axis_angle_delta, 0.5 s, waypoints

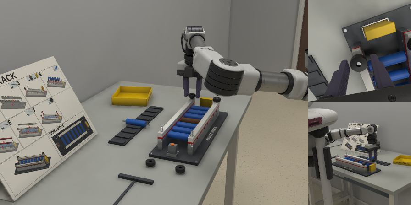R 612 -252 907, 1 0 -100, -86 51 0, 37. Base. Camera 812 1077 1354, -4 -94 -34, -100 4 -1

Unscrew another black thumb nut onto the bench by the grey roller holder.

position: -0.1 0.0 -0.1; rotation: 0.00 0.00 -1.00 69.8
base: 0.0 0.0 0.0
